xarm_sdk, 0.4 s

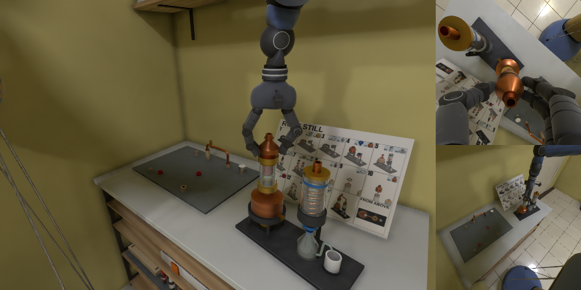R 616 -470 284, -1 3 -100, -55 84 3, 48, tips 0 -36 176, 15 35 178, -15 35 178. Base. Camera 102 -747 535, 68 62 -38, 65 -75 -5
arm.set_servo_cartesian([615.7, -469.9, 284.1, 178.1, 0.4, -146.9])
arm.set_gripper_position(268)
arm.move_thumb(0.0, -35.8, 176.4)
arm.move_index(15.2, 35.0, 178.1)
arm.move_middle(-15.2, 34.6, 177.8)
base.move(0.0, 0.0, 0.0)

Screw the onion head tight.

arm.set_servo_cartesian([614.9, -470.4, 283.2, 178.0, 0.4, -157.6])
arm.set_gripper_position(187)
arm.move_thumb(0.0, -17.0, 171.5)
arm.move_index(15.2, 21.0, 175.0)
arm.move_middle(-15.2, 21.6, 175.0)
